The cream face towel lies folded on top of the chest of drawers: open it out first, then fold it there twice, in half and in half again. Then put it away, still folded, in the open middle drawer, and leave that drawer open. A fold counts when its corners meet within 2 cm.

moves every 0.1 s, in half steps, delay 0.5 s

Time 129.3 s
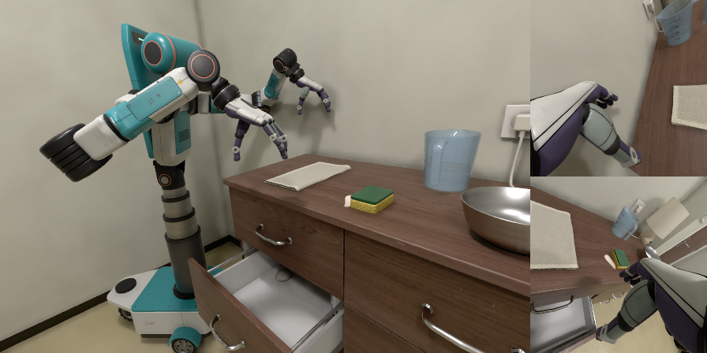C518 R496535402500600500600500493093t515490622i521603619m504605623r487605619l472601598e400522385 L549520515500600500400500507093t515510622i521397619m504395623r487394619l472398598e495511584

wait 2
Li501500500r500508502l500502501
Li502500500m501500500r500536501l501519507
Li502500500m502500500r501558485l504543503
Lr503559464l509560482
Lr504537463l509547467
Lr503515473
Lr501502490l502505488
Lr500501495l501501498
Lr500501497l501501498
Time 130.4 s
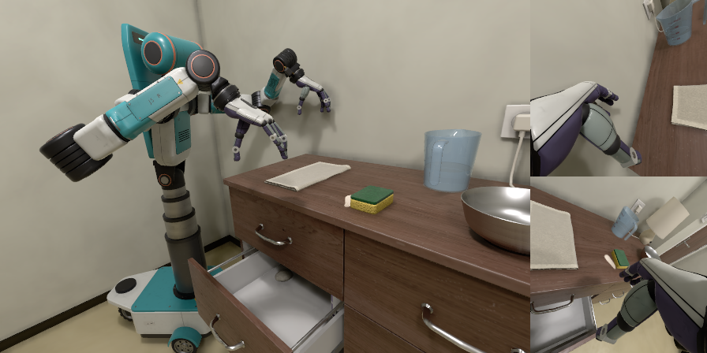C518 R496535402500600500600500493093t515490622i521603619m504605623r487605619l472601598e400522385 L549520515500600500400500507093t515510622i523397619m505395623r487431620l473420605e495511584

Ri501500500r500493502l500498501
Ri502500500m501500500r500464501l501481507 Ll501501498
Rm502500500r501442485l504457503 Ll501500498
Rm502500500r503440464l509440482 Lr500500499
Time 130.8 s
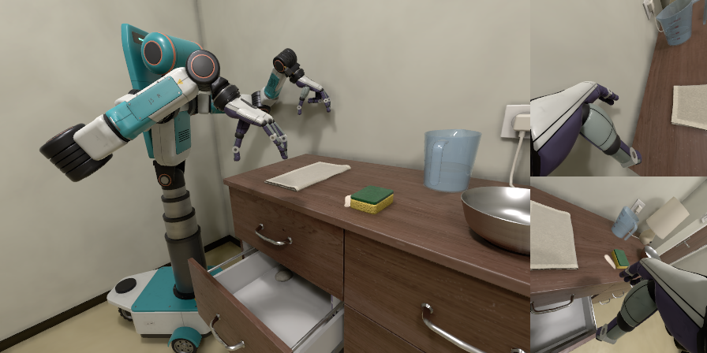C518 R496535402500600500600500493093t515490622i521603619m504605623r487605619l472601598e400522385 L549520515500600500400500507093t515510622i523397619m506395623r491468581l481466574e495511584

Ri501500500r504463462l509453467
Rr503485473
Rl502495488
Rr500499495l502499498
Rl501499498
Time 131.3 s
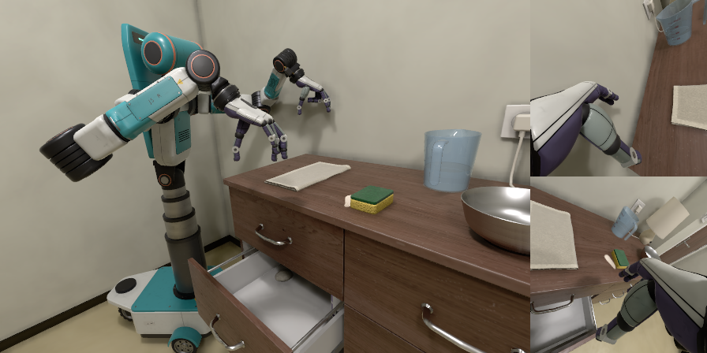C518 R496535402500600500600500493093t515490622i523603619m505605623r487569620l473580605e400522385 L549520515500600500400500507093t515510622i523397619m506395623r491469579l481468571e495511584

R501500503
R501504506502502501500r500500498
R502506511503504502500l501500498e509506501
R504508515505506503500e513510502 L497498501
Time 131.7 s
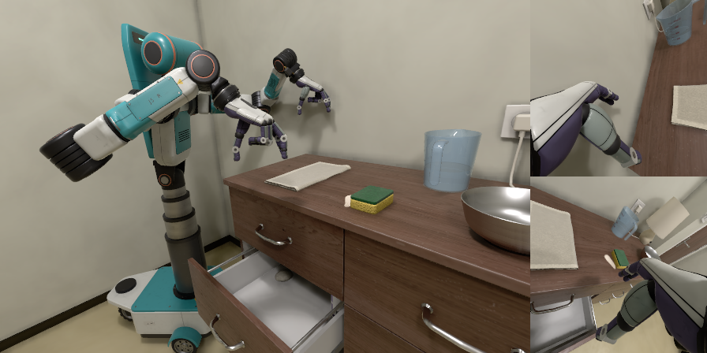C518 R496535402500600500600500493093t515490622i524603619m506605623r491532581l481533574e400522385 L549520515500600500400500507093t515510622i523397619m506395623r491469578l482468570e495511584

R506512519505506503500e513510502
R507514525507508505500e516510501
R508514527509508504500e519510504
R510514531508508506500e522510503
R512514535507510505500e525508503
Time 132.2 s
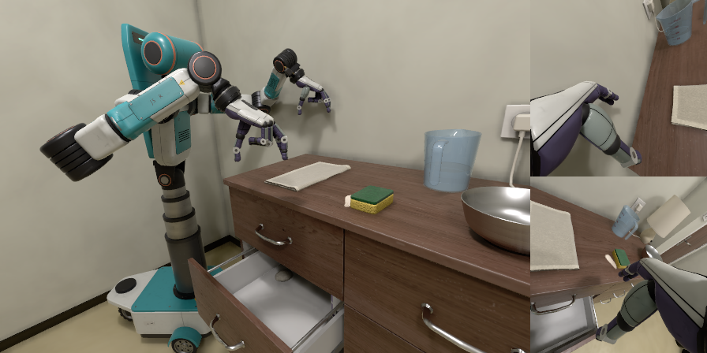C518 R496536403499600501600501491093t515490622i524603619m506605623r491532578l481532572e401523385 L549520515500600500400500507093t515510622i523397619m506395623r491469578l482468570e495511584

R513516538507512505500e531506504
R512514542507512507500e534508504
R514512543505512506500e535508505 L500498500
R515510545504512505500e535504505
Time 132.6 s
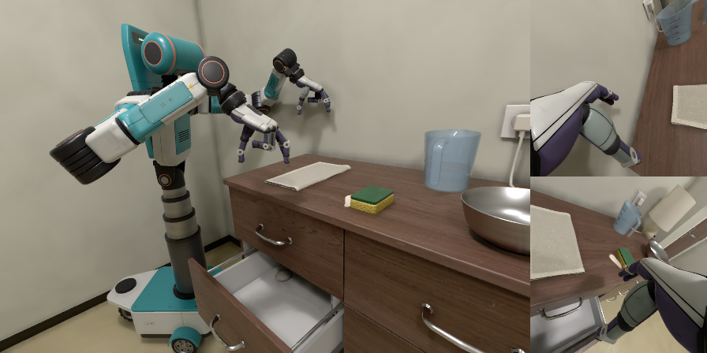C518 R498539408496600507599505486093t515490622i524603619m506605623r491532578l481532571e404525386 L549520515500600500400500507093t515510622i523397619m506395623r491469578l482468570e495511584

R514508546504514505500e538496504
R513508548502514504500e538492504
R513506545501514503500e540490506
R512502542499514502500e540486506
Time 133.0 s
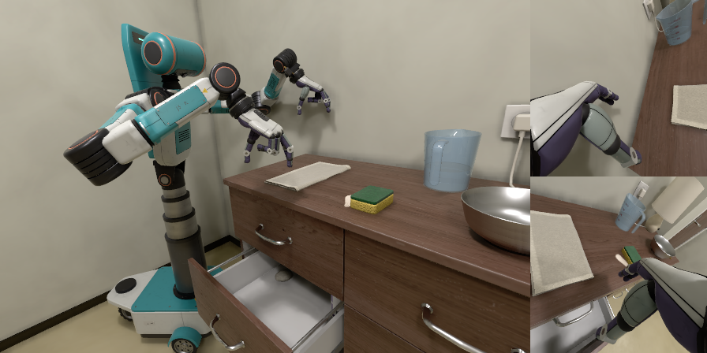C518 R501542417492599512597511478093t515490622i524603619m506605623r491532578l481532571e411526386 L549520515500600500400500507093t515510622i523397619m506395623r491469578l482468570e495511584

R511500537496514502500e540482506
R509500533494514501500e537478506
R508498530494516498500e534474504
R508496527494516498500e536476508
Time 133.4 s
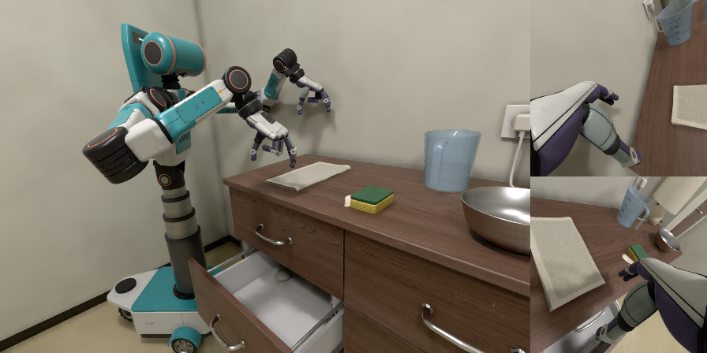C518 R504545427490598516594515468093t515490622i524603619m506605623r491532578l481532571e420526388 L549520515500600500400500507093t515510622i523397619m506395623r491469578l482468570e495511584

R507494522492514497500e532474507
R503494517491514496500e527472507
R502494511491514496500e524472504
R503492509492514494500e521470505
